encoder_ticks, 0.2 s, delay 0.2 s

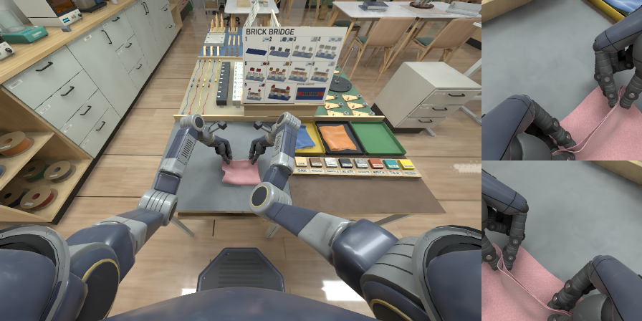R joints -30 51 56 59 -12 -95 -20, 537 -52 42, -54 32 -78, 83 35 -43, 0, tips 15 36 126, 23 49 125, 7 50 127, -10 42 56, -22 42 51. L joints 8 42 -23 60 42 -89 8, 535 56 43, -54 -33 -78, -83 35 43, 0, tips 15 -38 125, 24 -50 125, 2 -46 125, -10 -43 56, -22 -42 51. Torso joints 533. Base. Head 0 54. Camera 108 0 644, 58 0 -81, 0 -100 0
1702,2629,2686,2724,1913,962,1824,0,15,36,126,23,49,125,7,50,127,-10,42,56,-22,42,51,2138,2530,1785,2729,2525,1039,2134,0,15,-38,125,24,-50,125,2,-46,125,-10,-43,56,-22,-42,51,533,0,0,2048,2049,2667

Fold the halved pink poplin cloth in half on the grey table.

1708,2632,2685,2711,1912,966,1823,0,17,58,118,21,40,122,5,39,121,-10,43,56,-21,41,51,2136,2534,1786,2718,2526,1042,2132,0,17,-56,118,21,-40,122,5,-39,121,-10,-44,55,-21,-41,51,533,0,0,2048,2049,2667
